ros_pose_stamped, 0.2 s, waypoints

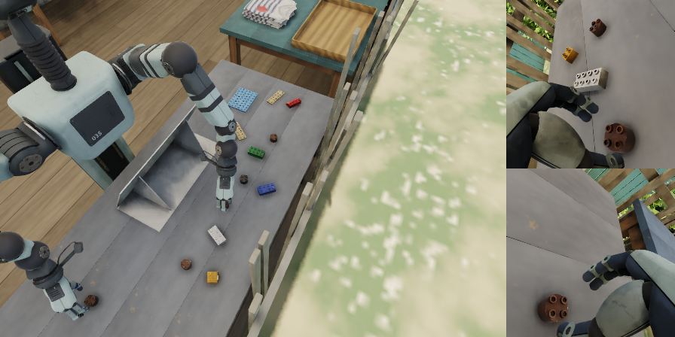R 377 -412 65, 0 0 -100, 87 -50 0, 50, tips 13 8 104, 20 71 105, 6 70 105, -8 34 55. L 522 70 50, 0 0 -100, -50 86 0, 50, tips 12 -8 104, 20 -71 105, 5 -71 105, -8 -34 55. Base. Camera 830 -220 945, -28 43 -86, 83 55 1
right_pose: {position: {x: 0.3767, y: -0.4117, z: 0.0655}, orientation: {x: -0.866, y: -0.500, z: -0.001, w: 0.002}}
right_gripper: {position: 0.0503}
right_thumb: {thumb_x: 0.0126, thumb_y: 0.0077, thumb_z: 0.1042}
right_index: {index_x: 0.0201, index_y: 0.0708, index_z: 0.1052}
right_middle: {middle_x: 0.0057, middle_y: 0.0704, middle_z: 0.1052}
right_ring: {ring_x: -0.0083, ring_y: 0.0339, ring_z: 0.0555}
left_pose: {position: {x: 0.5224, y: 0.0704, z: 0.0504}, orientation: {x: -0.261, y: 0.965, z: 0.000, w: 0.000}}
left_gripper: {position: 0.0500}
left_thumb: {thumb_x: 0.0124, thumb_y: -0.0079, thumb_z: 0.1043}
left_index: {index_x: 0.0198, index_y: -0.0706, index_z: 0.1052}
left_middle: {middle_x: 0.0052, middle_y: -0.0706, middle_z: 0.1050}
left_ring: {ring_x: -0.0082, ring_y: -0.0339, ring_z: 0.0552}
base: {forward: 0.0000, left: 0.0000, turn_left: 0.000}

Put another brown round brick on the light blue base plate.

right_pose: {position: {x: 0.3782, y: -0.4114, z: 0.0651}, orientation: {x: -0.866, y: -0.500, z: 0.000, w: 0.002}}
right_gripper: {position: 0.0502}
right_thumb: {thumb_x: 0.0126, thumb_y: 0.0086, thumb_z: 0.1041}
right_index: {index_x: 0.0200, index_y: 0.0713, index_z: 0.1048}
right_middle: {middle_x: 0.0057, middle_y: 0.0707, middle_z: 0.1045}
right_ring: {ring_x: -0.0083, ring_y: 0.0339, ring_z: 0.0550}
left_pose: {position: {x: 0.5232, y: 0.0703, z: 0.0270}, orientation: {x: -0.261, y: 0.965, z: 0.000, w: 0.001}}
left_gripper: {position: 0.0459}
left_thumb: {thumb_x: 0.0124, thumb_y: -0.0126, thumb_z: 0.1043}
left_index: {index_x: 0.0198, index_y: -0.0680, index_z: 0.1052}
left_middle: {middle_x: 0.0052, middle_y: -0.0684, middle_z: 0.1050}
left_ring: {ring_x: -0.0082, ring_y: -0.0338, ring_z: 0.0551}
base: {forward: 0.0001, left: -0.0001, turn_left: 0.000}
